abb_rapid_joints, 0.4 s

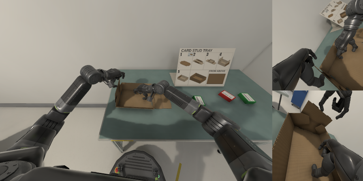R joints 55 21 -65 82 65 -46 -15, 528 33 14, 10 17 -98, 45 87 20, 38, tips 15 12 114, 15 85 118, 6 44 74, -10 40 66, -22 39 59. L joints 39 38 -28 112 45 -68 8, 535 173 145, 27 -9 -96, -82 50 -28, 41, tips 17 -9 117, 15 -85 118, 6 -44 74, -10 -40 66, -21 -39 59. Torso joints 282. Base. Head 6 46. Camera 94 8 570, 66 8 -75, 11 -99 -1
T_ROB_R: MoveAbsJ [55.2,21.5,-64.6,82.4,65.2,-46.1,-14.8], vmax, fine, tool0;
T_ROB_R: g_MoveTo 37.8;
T_ROB_R: Set_thumb [15.3,11.5,114.1];
T_ROB_R: Set_index [14.7,85.1,118.0];
T_ROB_R: Set_middle [6.0,43.5,74.3];
T_ROB_R: Set_ring [-9.7,40.3,66.3];
T_ROB_R: Set_little [-21.5,38.8,59.2];
T_ROB_L: MoveAbsJ [39.2,38.5,-27.8,111.8,44.9,-68.3,8.0], vmax, fine, tool0;
T_ROB_L: g_MoveTo 40.7;
T_ROB_L: Set_thumb [17.0,-8.9,116.6];
T_ROB_L: Set_index [14.8,-85.4,118.3];
T_ROB_L: Set_middle [6.1,-43.7,74.4];
T_ROB_L: Set_ring [-10.2,-40.4,66.4];
T_ROB_L: Set_little [-21.1,-39.3,59.5];
Set_torso [282.0];
Set_base [0.0,0.0,0.0];
Set_head [6.3,45.7];

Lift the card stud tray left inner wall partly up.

T_ROB_R: MoveAbsJ [54.0,21.4,-64.7,81.4,66.0,-44.4,-16.6], vmax, fine, tool0;
T_ROB_R: g_MoveTo 39.5;
T_ROB_R: Set_thumb [16.0,9.9,116.4];
T_ROB_R: Set_index [15.1,85.1,118.5];
T_ROB_R: Set_middle [6.0,43.6,74.6];
T_ROB_R: Set_ring [-9.8,40.4,65.6];
T_ROB_R: Set_little [-21.0,38.2,59.9];
T_ROB_L: MoveAbsJ [42.3,38.1,-25.3,108.4,52.7,-66.3,4.0], vmax, fine, tool0;
T_ROB_L: g_MoveTo 40.9;
T_ROB_L: Set_thumb [15.3,-8.7,117.6];
T_ROB_L: Set_index [14.8,-85.6,118.3];
T_ROB_L: Set_middle [6.1,-43.7,74.5];
T_ROB_L: Set_ring [-10.3,-40.8,66.3];
T_ROB_L: Set_little [-20.7,-39.3,59.6];
